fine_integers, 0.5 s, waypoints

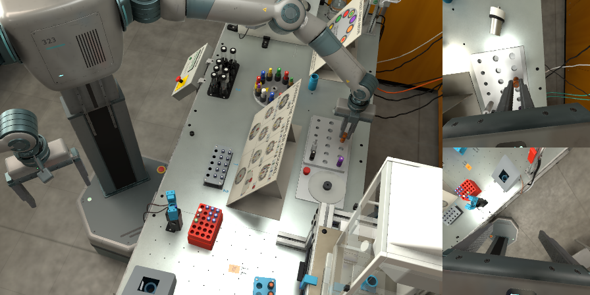R 493 -170 1304, 0 0 -100, 0 -100 0, 128. L 509 789 968, 1 -1 -100, 67 74 0, 15. Base. Camera 1128 -26 2254, -50 24 -83, 44 90 0
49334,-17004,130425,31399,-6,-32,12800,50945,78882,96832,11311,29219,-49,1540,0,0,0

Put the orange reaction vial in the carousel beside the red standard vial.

49330,-17023,130419,31412,-8,-14,12800,48676,78427,104267,11453,29216,-14,39,2,-1,2
